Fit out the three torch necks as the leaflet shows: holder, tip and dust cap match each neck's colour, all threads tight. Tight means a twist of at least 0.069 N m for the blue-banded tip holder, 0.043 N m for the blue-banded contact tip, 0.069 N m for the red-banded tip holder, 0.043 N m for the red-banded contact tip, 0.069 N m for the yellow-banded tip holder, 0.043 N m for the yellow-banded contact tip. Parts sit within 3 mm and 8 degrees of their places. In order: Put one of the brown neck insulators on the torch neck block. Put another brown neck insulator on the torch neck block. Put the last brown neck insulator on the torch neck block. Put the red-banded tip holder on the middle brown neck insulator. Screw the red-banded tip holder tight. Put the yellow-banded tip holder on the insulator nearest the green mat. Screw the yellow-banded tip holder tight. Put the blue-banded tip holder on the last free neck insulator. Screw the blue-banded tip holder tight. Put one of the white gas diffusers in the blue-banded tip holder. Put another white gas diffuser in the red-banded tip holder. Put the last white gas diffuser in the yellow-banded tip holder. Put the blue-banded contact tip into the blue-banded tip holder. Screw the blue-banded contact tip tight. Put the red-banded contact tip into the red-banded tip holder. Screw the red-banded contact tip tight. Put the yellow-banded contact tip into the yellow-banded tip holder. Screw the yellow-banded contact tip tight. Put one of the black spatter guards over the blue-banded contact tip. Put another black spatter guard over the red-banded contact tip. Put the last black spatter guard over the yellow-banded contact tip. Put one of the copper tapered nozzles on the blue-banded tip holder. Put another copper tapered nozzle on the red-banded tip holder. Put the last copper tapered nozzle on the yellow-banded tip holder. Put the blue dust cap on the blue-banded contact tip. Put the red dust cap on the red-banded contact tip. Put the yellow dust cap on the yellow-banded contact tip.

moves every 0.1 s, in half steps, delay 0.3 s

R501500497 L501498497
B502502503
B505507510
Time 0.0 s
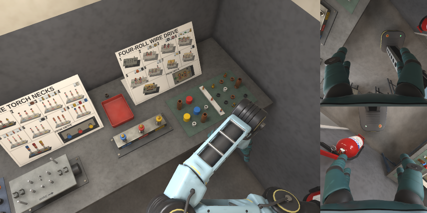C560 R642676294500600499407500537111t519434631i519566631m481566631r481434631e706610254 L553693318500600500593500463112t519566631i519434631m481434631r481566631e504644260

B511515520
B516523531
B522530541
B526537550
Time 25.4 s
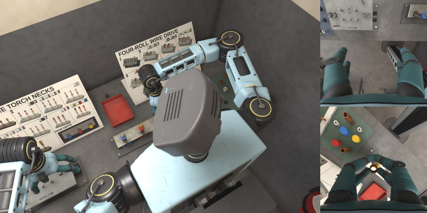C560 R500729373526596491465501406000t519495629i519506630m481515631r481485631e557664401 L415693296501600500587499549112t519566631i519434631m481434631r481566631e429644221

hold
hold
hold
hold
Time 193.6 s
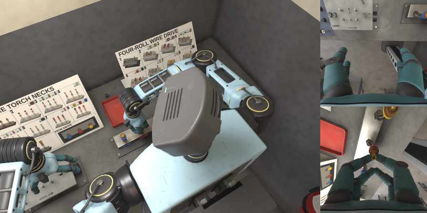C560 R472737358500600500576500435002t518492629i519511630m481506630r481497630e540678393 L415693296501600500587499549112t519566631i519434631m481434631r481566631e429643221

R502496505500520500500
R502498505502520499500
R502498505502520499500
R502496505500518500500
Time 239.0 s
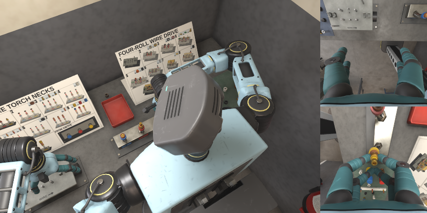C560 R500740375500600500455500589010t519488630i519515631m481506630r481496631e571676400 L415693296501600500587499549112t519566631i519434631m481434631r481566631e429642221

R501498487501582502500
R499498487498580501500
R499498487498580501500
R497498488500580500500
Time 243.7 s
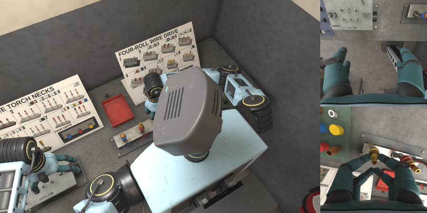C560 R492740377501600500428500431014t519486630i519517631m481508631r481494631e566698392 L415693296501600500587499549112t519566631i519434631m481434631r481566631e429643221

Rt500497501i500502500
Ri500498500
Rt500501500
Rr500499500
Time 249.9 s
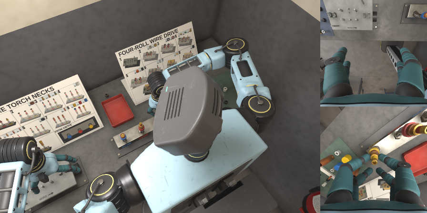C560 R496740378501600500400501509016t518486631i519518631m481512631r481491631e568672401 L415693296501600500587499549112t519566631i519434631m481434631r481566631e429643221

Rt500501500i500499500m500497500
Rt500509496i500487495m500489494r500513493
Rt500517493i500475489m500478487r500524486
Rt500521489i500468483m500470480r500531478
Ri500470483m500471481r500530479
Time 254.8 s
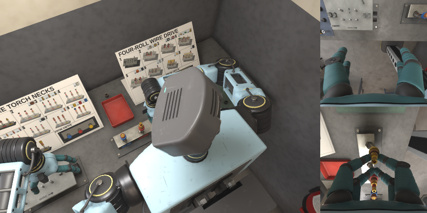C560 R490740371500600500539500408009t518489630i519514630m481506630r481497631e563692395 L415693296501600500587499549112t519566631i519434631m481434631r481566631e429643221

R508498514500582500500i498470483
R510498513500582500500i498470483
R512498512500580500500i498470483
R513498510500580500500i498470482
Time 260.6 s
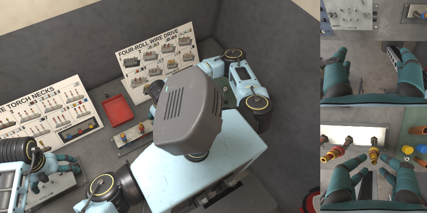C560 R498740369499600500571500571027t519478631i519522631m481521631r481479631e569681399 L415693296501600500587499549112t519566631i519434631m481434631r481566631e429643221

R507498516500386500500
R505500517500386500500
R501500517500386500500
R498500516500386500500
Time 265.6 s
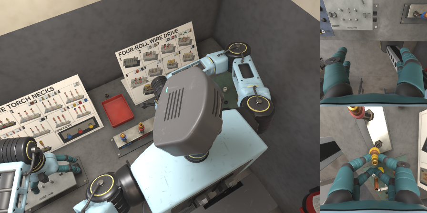C560 R500740372500600500502500600010t519489631i519516631m481505630r481495630e571678400 L415693296501600500587499549112t519566631i519434631m481434631r481566631e429643221

R493500490500582500500
R494498492500582500500
R492498492500582500500
R492498492501582502500
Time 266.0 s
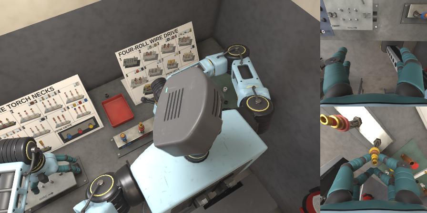C560 R499740370500600500540500592010t519489631i519516631m481505630r481495630e569680400 L415693296501600500587499549112t519566631i519434631m481434631r481566631e429643221

R491498495501582502500
R491498495501582502500
R490498498500582500500
R490498498500582500500
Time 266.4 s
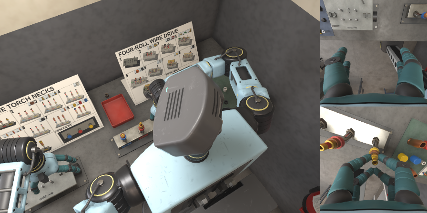C560 R498740369500600500576500565010t519489631i519516631m481505630r481495630e568682399 L415693296501600500587499549112t519566631i519434631m481434631r481566631e429643221

R491498500500580500500
R492498501500580500500
R490498502502580499500
R491498504502582499500
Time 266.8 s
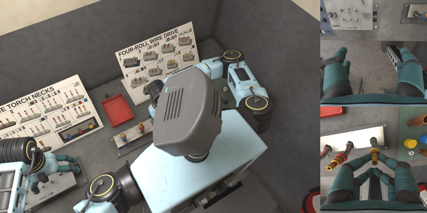C560 R496740368500600500597500524010t519489631i519516631m481505630r481495630e566685398 L415693296501600500587499549112t519566631i519434631m481434631r481566631e429643221

R491496504503582501500
R492496506501582502500
R492496508501582502500
R492496508500582500500
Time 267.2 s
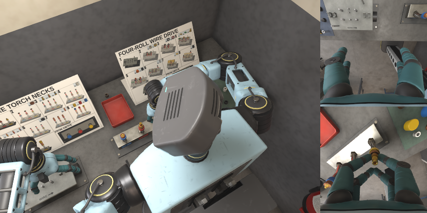C560 R493740369500600500597500474010t519489631i519516631m481505630r481495630e564687397 L415693296501600500587499549112t519566631i519434631m481434631r481566631e429643221

R493496510500580500500
R495498509502580499500
R496498511502580499500
R497498512502582499500
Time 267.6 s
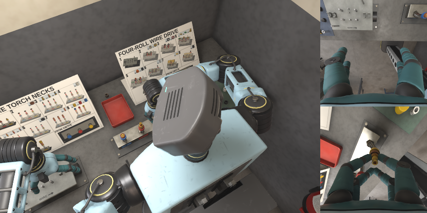C560 R492740370500600500579500439010t519490630i519516631m481505630r481495630e563689396 L415693296501600500587499549112t519566631i519434631m481434631r481566631e429643221

R499498513500582500500
R499498513500582500500
R501498513500580500500e503506497
R503498512500580500500
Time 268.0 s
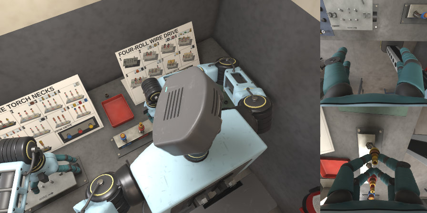C560 R491740372501600500544500410010t519490630i519516631m481505630r481495630e563692395 L415693296501600500587499549112t519566631i519434631m481434631r481566631e429643221

R506498513502580499500
R507498512502580499500
R507498512502580499500
R509496511500580500500i500466479
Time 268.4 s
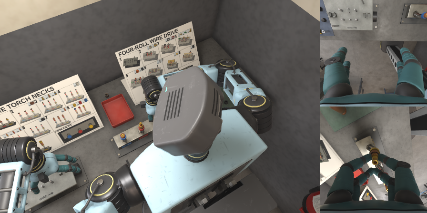C560 R491740374500600500500500400010t519490630i519516631m481505630r481495630e564693395 L415693296501600500587499549112t519566631i519434631m481434631r481566631e429643221

R511498510500582500500
R511498510500582500500
R512498508500568500500
R509498505500542500500
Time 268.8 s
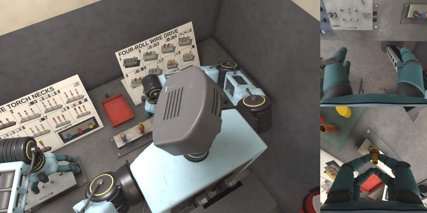C560 R491740376501600500457500410010t519490630i519516631m481505630r481495630e565695394 L415693296501600500587499549112t519566631i519434631m481434631r481566631e429643221

R505498502500520500500
hold
hold
hold
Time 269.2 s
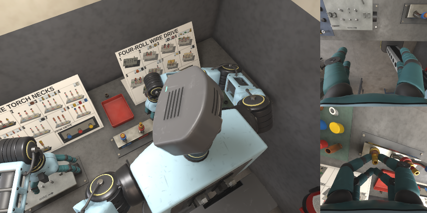C560 R493740377501600500429500430010t519490630i519516631m481505630r481495630e566697393 L415693296501600500587499549112t519566631i519434631m481434631r481566631e429643221

Rt500516492i500473486m500477486r500523485
Rt500506498i500490497m500492496r500508496
Rt500499500i500501500m500501500r500499500
Rt500497500i500503500m500503500r500497500
R504498498t500495500i500505500m500505500r500495500
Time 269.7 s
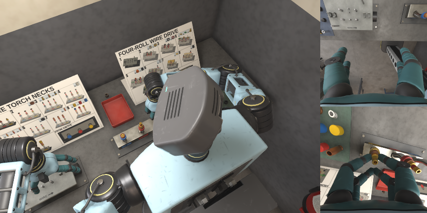C560 R493740377501600500427500431011t519489631i519517631m481506630r481494631e566697393 L415693296501600500587499549112t519566631i519434631m481434631r481566631e429643221

Rt500489500i500510499m500513500r500486500
Rt500492500i500508499m500513500
Ri500502499
Ri500496500m500505500r500495500
hold
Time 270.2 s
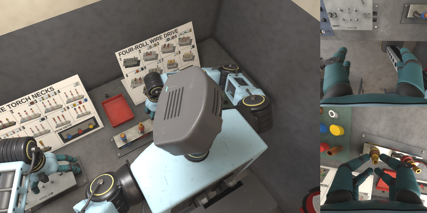C560 R493740377501600500427500431029t519479631i519525631m481516631r481484631e566697393 L415693296501600500587499549112t519566631i519434631m481434631r481566631e429643221

hold
Ri500499500
hold
hold
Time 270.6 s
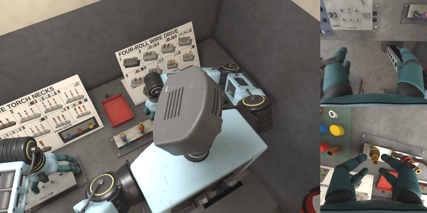C560 R493740377501600500427500431027t519478631i519522631m481521631r481479631e566697393 L415693296501600500587499549112t519566631i519434631m481434631r481566631e429643221

R499498498501482502500
R496498495501462502500
R493500490500432500500
R492500486500410500500
R494500485500394500500
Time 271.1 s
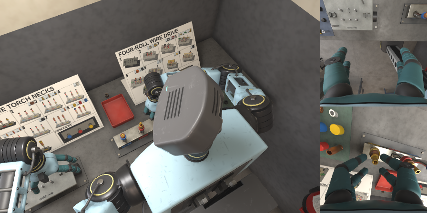C560 R492740377500600500433500426027t519478631i519522631m481521631r481479631e566696393 L415693296501600500587499549112t519566631i519434631m481434631r481566631e429643221

R495498485500388500500
R499498483500386500500
R502498479500386500500
R505498481500386500500
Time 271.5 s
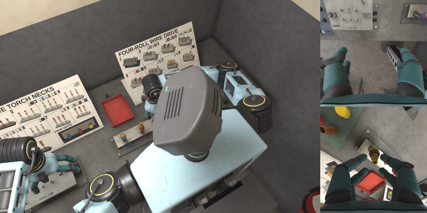C560 R491740375501600500480500402027t519478631i519522631m481521631r481479631e564694394 L415693296501600500587499549112t519566631i519434631m481434631r481566631e429643221

R508498479500386500500
R510498483498386501500
R512500484498386501500
R516500486498386501500
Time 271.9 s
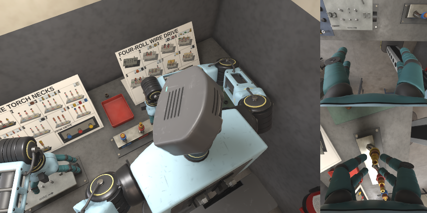C560 R491740371501600501549500413027t519478631i519522631m481521631r481479631e563691396 L415693296501600500587499549112t519566631i519434631m481434631r481566631e429643221

R519500487500386500500
R520498491500386500500
R521498493500384500500
R520500496500384500500
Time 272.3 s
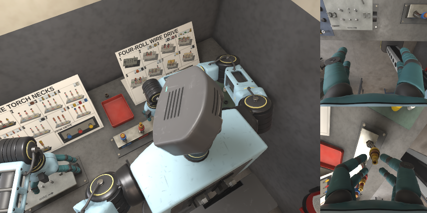C560 R493740369500600501591500460027t519478631i519522631m481521631r481479631e564688397 L415693296501600500587499549112t519566631i519434631m481434631r481566631e429643221

R519500498500386500500
R521500502500386500500
R519500505498386501500
R520500506498386501500
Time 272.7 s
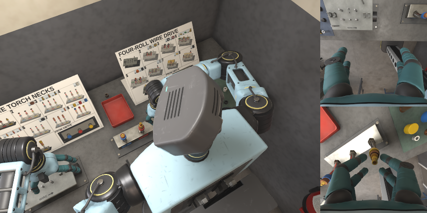C560 R495740368500600501599500515027t519478631i519522631m481521631r481479631e566684398 L415693296501600500587499549112t519566631i519434631m481434631r481566631e429643221

R517500510500386500500
R516498512500386500500
R515498513500386500500
R512498517500384500500
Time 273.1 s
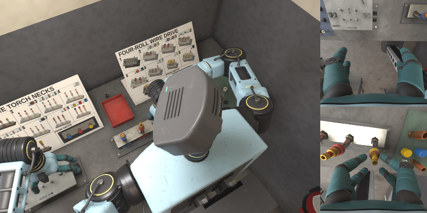C560 R498740369500600500571500571027t519478631i519522631m481521631r481479631e568681399 L415693296501600500587499549112t519566631i519434631m481434631r481566631e429643221

R510500517500384500500
R506500519500384500500
R503500516500386500500
R501500517500386500500
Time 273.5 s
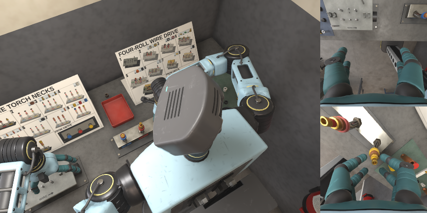C560 R500740372500600500514500599027t519478631i519522631m481521631r481479631e570678400 L415693296501600500587499549112t519566631i519434631m481434631r481566631e429643221

R496500517500386500500
R494498516500386500500
R491498515500386500500
R490498511500386500500
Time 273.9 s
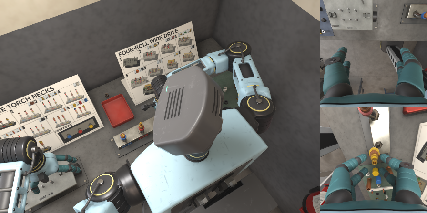C560 R500740375500600500453500588027t519478631i519522631m481521631r481479631e571676400 L415693296501600500587499549112t519566631i519434631m481434631r481566631e429643221

R489498509500388500500
R489498505500402500500
R491500504500422500500
R495500502500452500500
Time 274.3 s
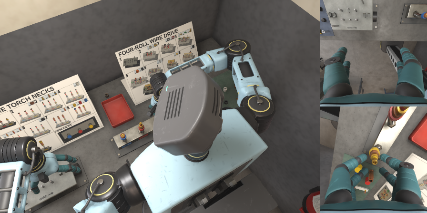C560 R498740377500600500410500543027t519478631i519522631m481521631r481479631e569674401 L415693296501600500587499549112t519566631i519434631m481434631r481566631e429643221

hold
R502498499
hold
hold
